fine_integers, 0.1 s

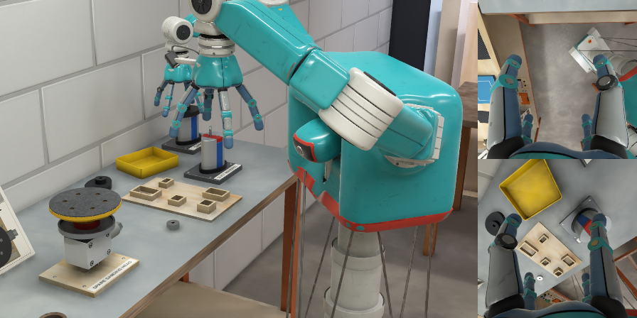R 323 -525 214, 0 0 -100, -73 68 0, 126, tips 0 -73 123, 73 0 124, 0 73 123, -73 0 124. L 417 276 419, 0 0 -100, 0 -100 0, 126, tips 0 73 123, 73 0 123, 0 -73 123, -73 0 123. Base. Camera 700 1380 801, -26 -90 -36, -96 28 1
32256,-52464,21407,-12586,28764,24,12610,0,-7271,12270,7266,0,12440,0,7301,12300,-7266,0,12440,41740,27583,41870,31413,3,-22,12610,0,7272,12312,7280,0,12308,0,-7280,12308,-7280,0,12308,0,0,0

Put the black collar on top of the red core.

33863,-52353,21041,-12020,29009,26,11795,0,-6271,12270,6366,0,12340,0,6401,12300,-6366,0,12340,41731,27586,41874,31413,4,-12,12610,0,7273,12311,7281,0,12308,0,-7280,12308,-7280,0,12308,28,0,0
